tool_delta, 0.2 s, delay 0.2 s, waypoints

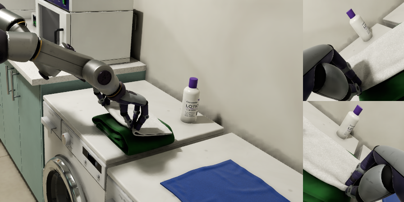R -11 579 1141, 11 99 7, 82 -13 55, 0, tips 16 42 137, 23 57 138, 5 56 138, -12 53 134. L -124 581 1317, 16 98 12, -81 20 -55, 0, tips 17 -43 138, 23 -58 139, 6 -56 139, -12 -53 133. Camera 684, 4 39 92, 100 -9 0

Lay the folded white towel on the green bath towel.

R499496503501500500500t506541478i498474487m500488493r500500500 L500503503500500500500t506456476i498527486m500515491r500499500
